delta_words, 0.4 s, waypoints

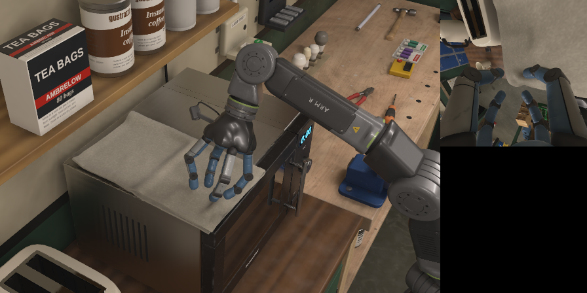R 8 740 811, -31 88 -37, 94 34 3, 51, tips 0 -34 147, 34 0 146, 0 33 147, -33 0 147. Camera 1093, 2 62 78, 100 -3 0

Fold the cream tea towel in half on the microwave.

R right 21 up 52 near 13 tipaway 0 open 4t500499500i503500500m500502500r498500500
